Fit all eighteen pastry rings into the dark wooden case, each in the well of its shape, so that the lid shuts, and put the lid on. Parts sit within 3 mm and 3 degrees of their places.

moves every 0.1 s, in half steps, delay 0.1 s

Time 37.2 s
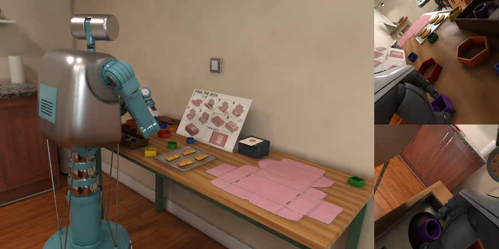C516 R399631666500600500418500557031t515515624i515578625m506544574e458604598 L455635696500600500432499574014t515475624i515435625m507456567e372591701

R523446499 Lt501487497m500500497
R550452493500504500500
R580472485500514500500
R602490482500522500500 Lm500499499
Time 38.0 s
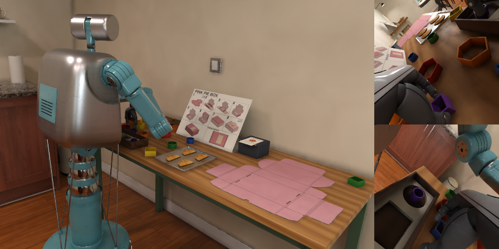C516 R432622661501600501433500575031t515515624i515578625m506544574e475600583 L455633696500600500432500574015t515475624i515435625m507455563e373590701

R610500480500526500500 L489434488500498500500
R610500483500526500500 L475436472
R611500487500526500500e525484453 L454460442
R607498504499526499500 L440488420499498501500
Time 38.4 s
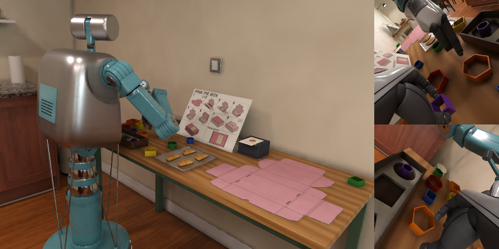C516 R456621657500600501449500586031t515515624i515578625m506544574e483596571 L450621690500600501432499573015t515475624i515435625m507455563e367590704

R594500534499526499500 L432500411
R572500567500526500500 L433500412497498500500
R538502592500526500500 L434500414
R508502605499526499500 L434500414499498501500
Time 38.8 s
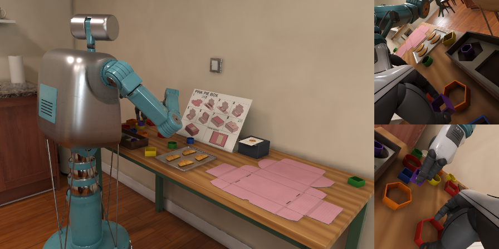C516 R471621668500600500466500594031t515515624i515578625m506544574e484594579 L436621671500600500430500572015t515475624i515435625m507455563e355597700

R492504611500526497500 L433502412
R489504614501526499500 L434502417500498500500
R490504613501528499500 L442504426
R489504611501526499500 L453510440
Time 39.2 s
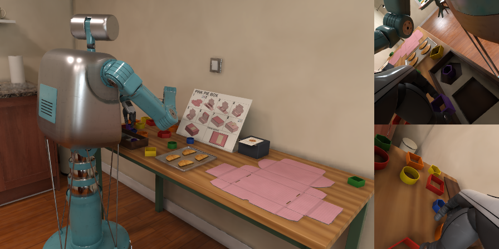C516 R470622689500600499482501598031t515515624i515578625m506544574e479593594 L423621656500600501429500571015t515475624i515435625m507455563e348600697

R488504610501526499500 L468528458
R490506603501524499500e461452585 L483540478499500501500
R489510587503520497500e474446574 L493538493
R492516566503514497500e481450554 L499530499
